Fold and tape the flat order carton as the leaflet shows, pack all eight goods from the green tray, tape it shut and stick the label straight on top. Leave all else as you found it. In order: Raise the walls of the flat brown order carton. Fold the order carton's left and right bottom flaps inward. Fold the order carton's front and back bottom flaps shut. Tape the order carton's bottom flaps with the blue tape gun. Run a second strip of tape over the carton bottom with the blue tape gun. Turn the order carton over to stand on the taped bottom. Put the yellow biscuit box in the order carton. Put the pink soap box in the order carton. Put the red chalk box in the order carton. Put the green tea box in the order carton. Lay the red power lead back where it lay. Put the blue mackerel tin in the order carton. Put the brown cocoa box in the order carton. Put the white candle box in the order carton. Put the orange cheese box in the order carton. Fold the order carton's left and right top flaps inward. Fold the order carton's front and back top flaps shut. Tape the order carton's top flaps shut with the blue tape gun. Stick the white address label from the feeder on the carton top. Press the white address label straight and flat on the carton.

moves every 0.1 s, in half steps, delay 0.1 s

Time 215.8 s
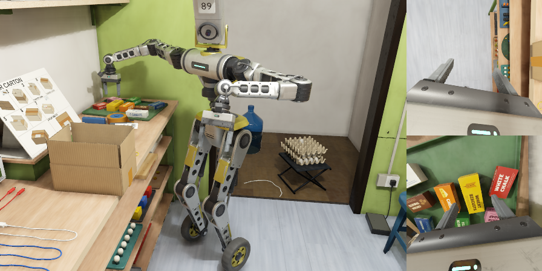C523 R354644761500600500404500527076e424571759 L504626522483591462407499538090e584579556

hold
R501510498499500502494
R503522499
R503532499
R501536498
R501540498
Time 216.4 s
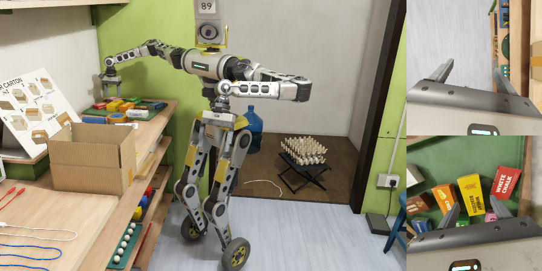C523 R354649760500600500404500527070e423571759 L504626522483591462407499538090e584579556

R500540500
R500540500
R500538500
R501532503
R500526500
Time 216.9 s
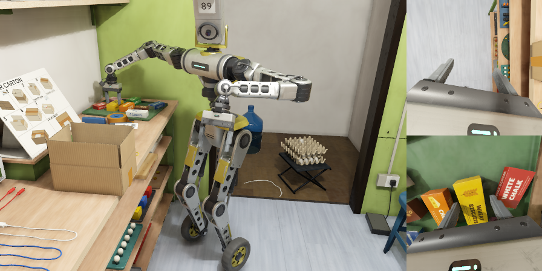C523 R354660760500600500404500527070e419574756 L504626522483591462407499538090e584579556

R500514500
R500504500
hold
hold
R500500500500500500495
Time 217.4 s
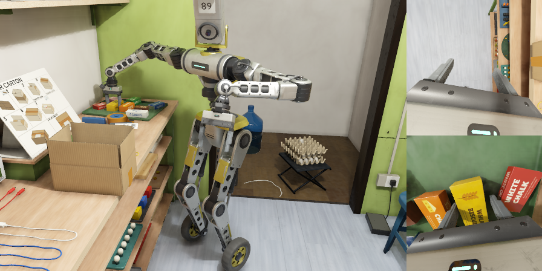C523 R354663760500600500404500527070e418574756 L504626522483591462407499538090e584579556

hold
R500500500500500500495
hold
R500500500500500500495
hold
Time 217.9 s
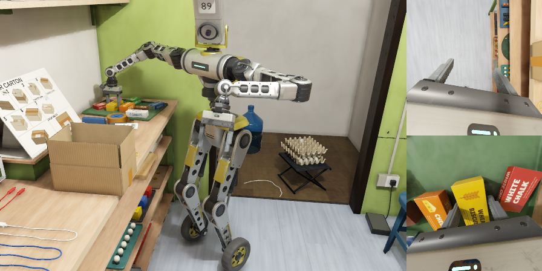C523 R354663760500600500404500527055e418574756 L504626522483591462407499538090e584579556

R500500500500500500495
hold
R500500500500500500495
hold
R500500500500500500504
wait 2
R500484500
R500466500
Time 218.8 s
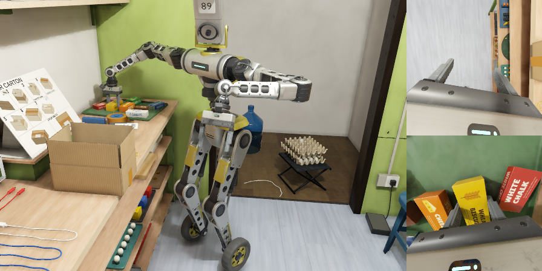C523 R354662760500600500404500527054e419574756 L504626522483591462407499538090e584579556

R500454500
R500450500
R500446500e520498514
R501446498
R500444496498504499500
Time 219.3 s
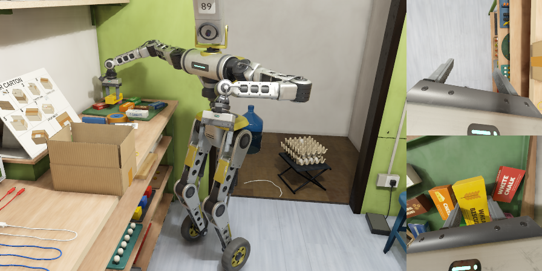C523 R354649760499600500404499527054e423572759 L504626522483591462407499538090e584580556

R502444492499506497500
R507442488500508500500
R511440481500512500500
R514440476500516500500
R515442470500520500500
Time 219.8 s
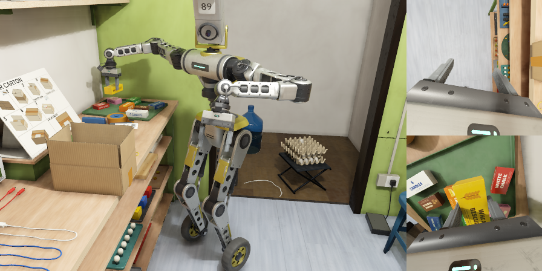C523 R356633757500600500406500535054e427569761 L504626522483591461407499538090e584580556

R518444464500524500500
R521446459499528497500
R523450456499530497500
R524454449500532500500
R525456448500534500500
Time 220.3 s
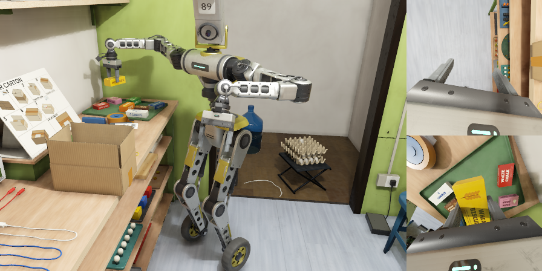C523 R361619746500600500418500557054e431567763 L504626522483591462407499538090e584580556

R525460448498536499500
R525468448498536499500e499506502
R525472448498536499500
R524476449498534499500
R524482454501530498500
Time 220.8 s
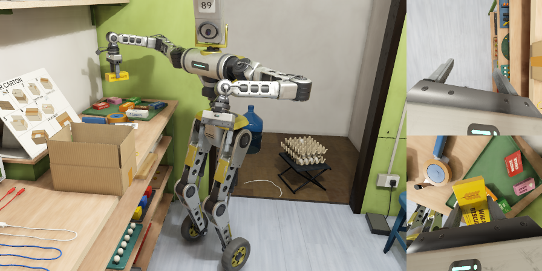C523 R369608730500600499444501583054e432566764 L504626522483591462407499538090e584579556

R519486458501526498500
R516488468498522499500
R508492482498514499500
R503498495500504500500
hold
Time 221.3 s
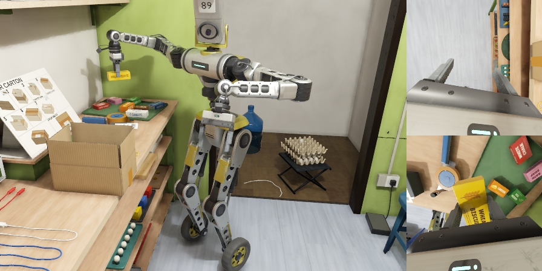C523 R373606723501600500458501591054e431566763 L504626522483591462407499538090e584579556

R500500500
hold
B500500505
B500500513
B500500523
B500500532
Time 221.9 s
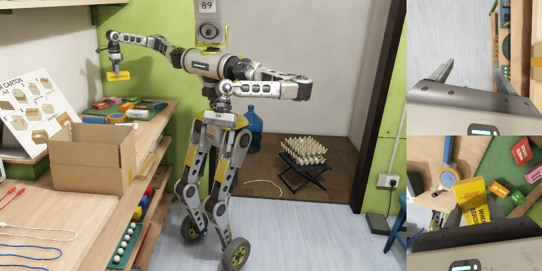C523 R372606721501600500456501590054e429566762 L507626521484591461407499536090e586579557

L503500499 B500500541
R499498497 B500500549
B500500557
B500500563
R500500500 B500500568
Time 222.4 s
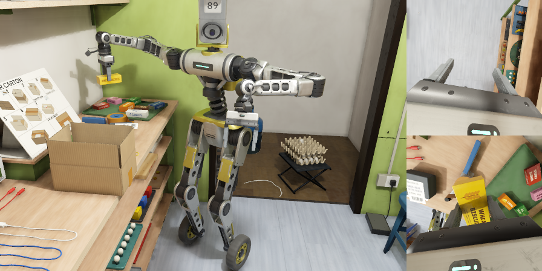C523 R363606693501600500440501580054e410566742 L534626523492591459402499518090e608578576

L502500501 B500500572
B500500576
B500500579
B500500580
B500500580
